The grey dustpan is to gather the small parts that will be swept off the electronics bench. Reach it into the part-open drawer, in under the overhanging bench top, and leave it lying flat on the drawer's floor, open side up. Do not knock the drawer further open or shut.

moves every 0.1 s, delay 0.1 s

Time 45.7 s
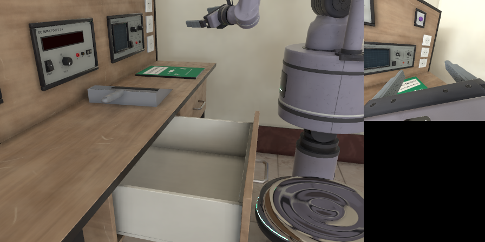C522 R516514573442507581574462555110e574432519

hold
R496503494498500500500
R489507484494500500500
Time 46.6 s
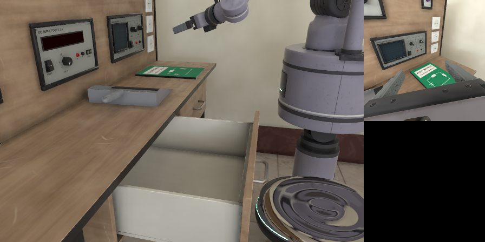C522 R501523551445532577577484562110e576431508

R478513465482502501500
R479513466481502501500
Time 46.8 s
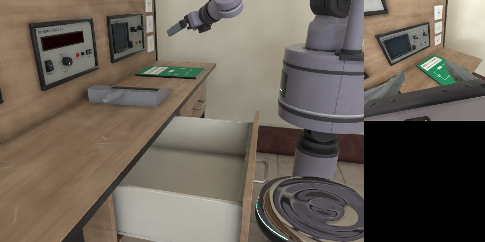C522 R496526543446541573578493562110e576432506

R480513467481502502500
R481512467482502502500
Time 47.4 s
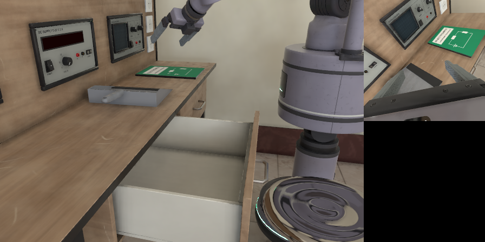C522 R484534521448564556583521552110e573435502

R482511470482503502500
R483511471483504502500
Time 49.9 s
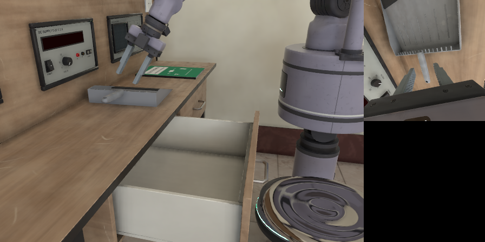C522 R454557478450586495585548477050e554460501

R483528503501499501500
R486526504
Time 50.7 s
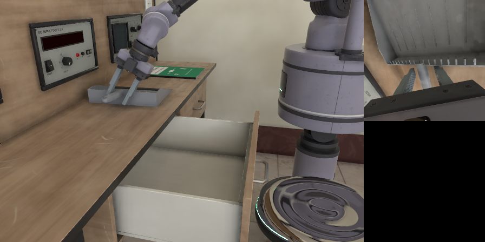C522 R445572480449586495585549478050e548476501

R500500500500500500460
R500500500500500500460
R500500500500500500460
hold
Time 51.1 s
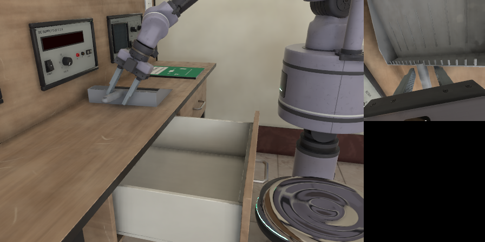C522 R445572480449586495584549478050e548476501

hold
R501500500500500500466
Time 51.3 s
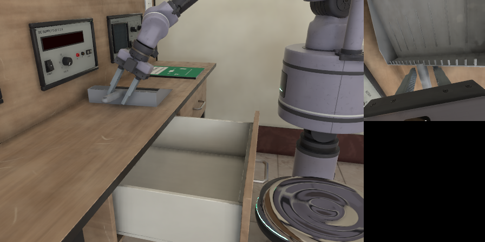C522 R445572480449586495584549478029e548476501

hold
hold
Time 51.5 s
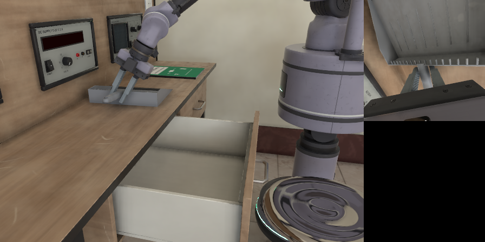C522 R445572480449586495585549478029e548475501

hold
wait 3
R505500498499497500507
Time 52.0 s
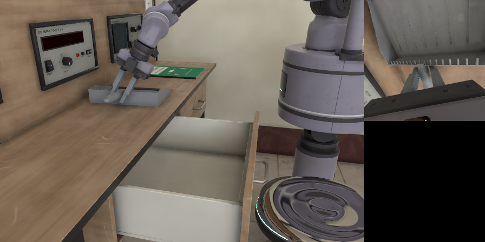C522 R446572480449586495585548478029e548475501

R512500497499494500500
R521501496500490499500
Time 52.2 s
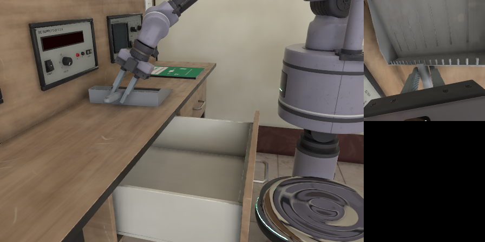C522 R447572480450586493585548480029e549472502

R527501495502488497500
R530501496505488493507
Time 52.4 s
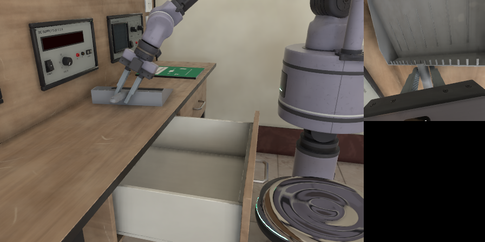C522 R452572479451586489587548487030e550468502

R530501497508489489500
R526502499510491487500
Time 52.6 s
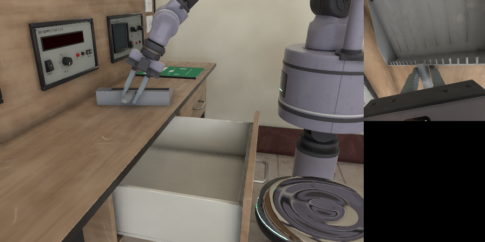C522 R459572478457589489590543497029e552465502

R521502501512493487500
R517502502513495488507
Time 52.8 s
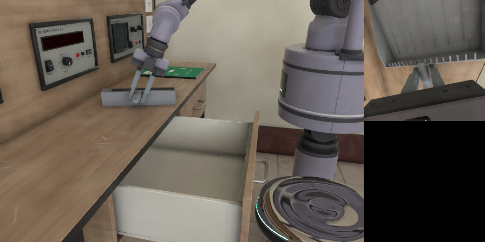C522 R464573478466594493594534506028e552466500

R515501502514496488500
R514501502514496488507
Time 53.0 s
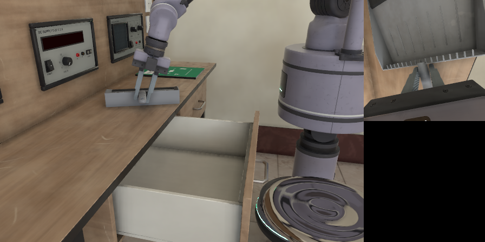C522 R468573479474597501596526512027e551469497

R512501502514496489500
R511500503514496490507
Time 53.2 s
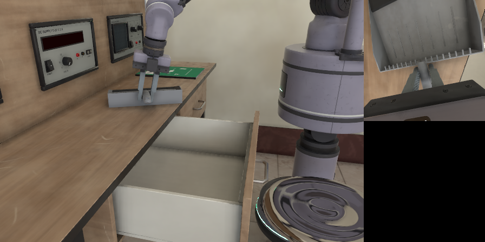C522 R470573479483598510597515518025e551474495

R510500503514496491500
R509500503515496495507
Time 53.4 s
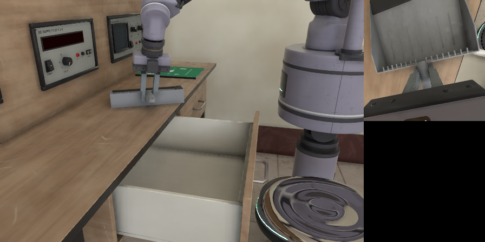C522 R473573480489597520597506522023e550480492

R508500503515496500500
R507500503514497502507
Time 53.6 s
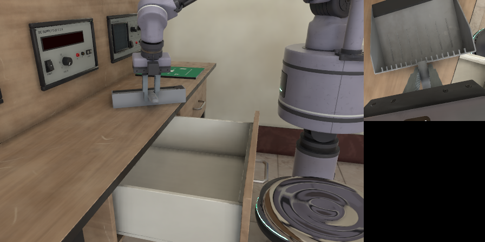C522 R475573480491595529597501526022e551482489

R506500503512497503500
R505500502510497503500
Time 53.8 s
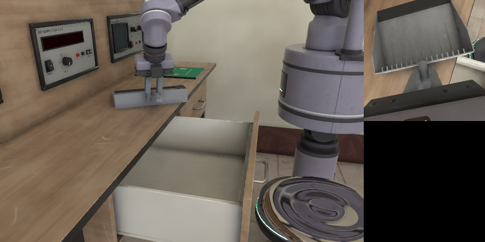C522 R476573481489592538596500528022e552482486

R504500501507498503500
R501500500504500502500
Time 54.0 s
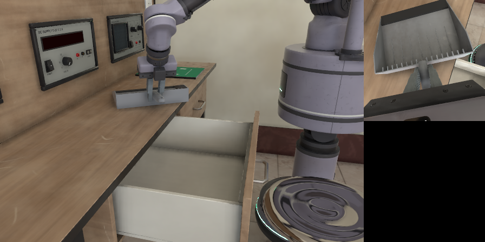C522 R477572481486589544595500530022e553481484

R500500500
hold
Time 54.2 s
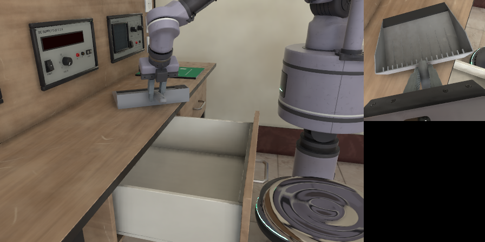C522 R477572481485588546595500531022e553482484

hold
R500500500500500500490
R500499500
R501494499
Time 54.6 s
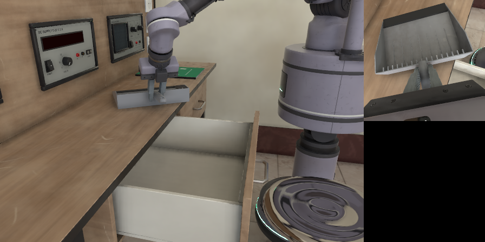C522 R477572481485588546595500531022e553482484

R503488497501500500500
R505480494
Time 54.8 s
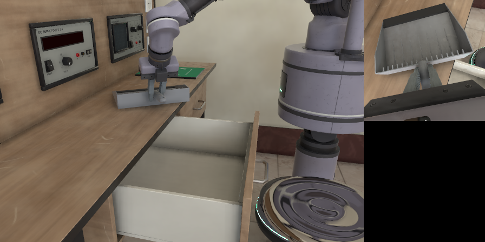C522 R478571481485588545595500531022e554480483

R507475490501498499500
R511471485501496498500
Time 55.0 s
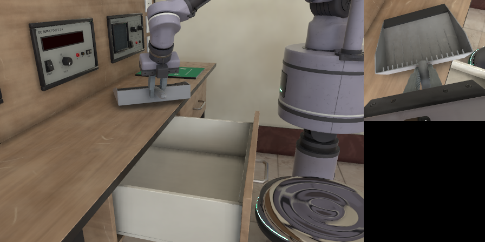C522 R479566479485588546595500531022e555476483

R514469480501494498500
R516472475500491499500
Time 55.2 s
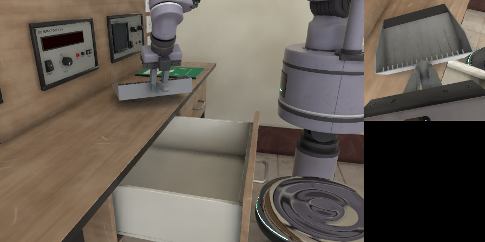C522 R481560475485588545594499535022e558471481

R518478470499488500500
R523484464498486500500
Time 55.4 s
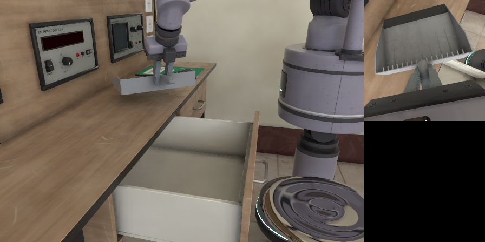C522 R485554470481589543591499542022e562464479

R527488460498485499500
R531490461499485499500
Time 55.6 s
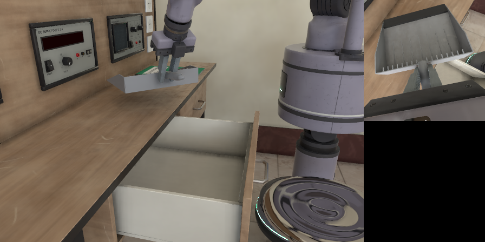C522 R490552461477589538585500553022e567458477

R533492463500486498500
R536494465499486498500
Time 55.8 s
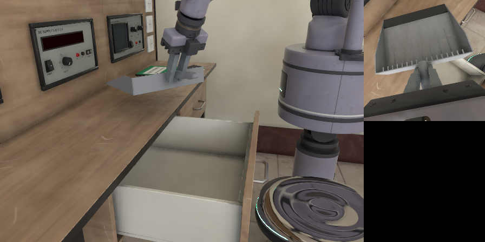C522 R497550453473590535578500562022e572454474

R538496466499486498500
R541497468499486497500
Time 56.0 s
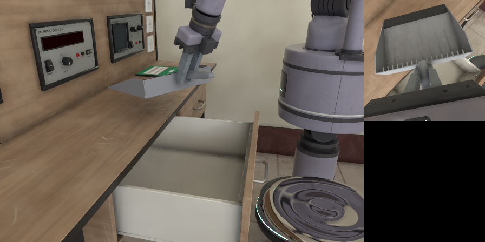C522 R505549445470591530571500571022e578449472

R542499469498486497500
R543498473499487497500
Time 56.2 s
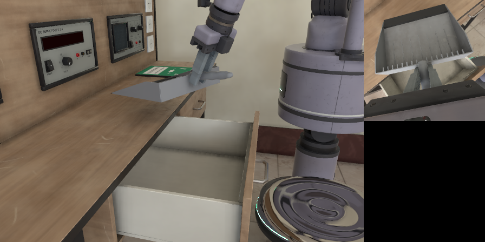C522 R514548438469592526562499578022e583446471

R545497478500487497500
R545498482500487498500
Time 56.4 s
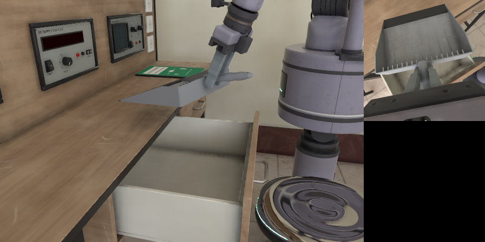C522 R524548432469592522554499584022e589442470

R544500487500488498500
R538503490500489497500
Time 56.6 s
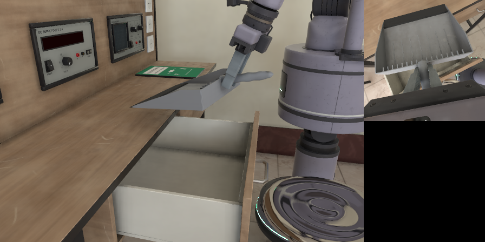C522 R533548428468593518545499589022e594439470

R532508492499490496500
R524512493498492495500
